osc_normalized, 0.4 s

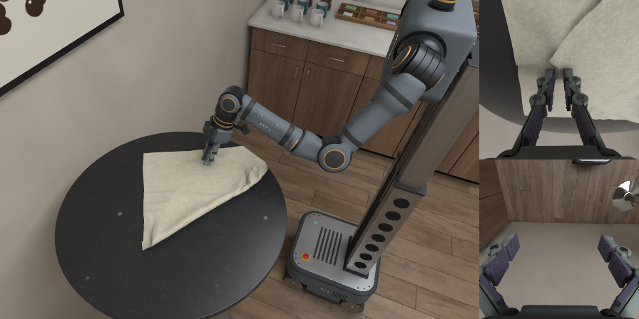R 402 -338 1417, 0 0 -100, 0 100 0, 106. L 566 407 1102, 25 23 -94, -67 74 0, 12. Camera 223 1088 1908, 22 -65 -73, -93 -38 5

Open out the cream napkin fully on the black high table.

[0.000, 0.000, 0.000, 0.000, 0.000, 0.000, -1.00, 0.011, -0.013, 0.001, 0.000, 0.000, 0.000, 0.65]
